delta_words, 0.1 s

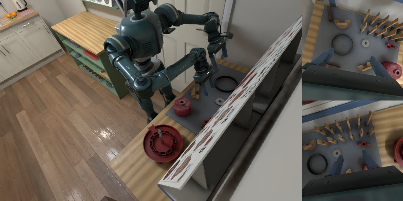R 208 651 574, 29 91 -30, -70 -1 -71, 58. L 320 637 786, 30 91 -30, -70 0 -71, 110. Base. Camera 1701, -13 76 63, 99 16 0

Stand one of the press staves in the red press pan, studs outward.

R right 44 down 15 tipright 1 close 16 L right 0 B500500500
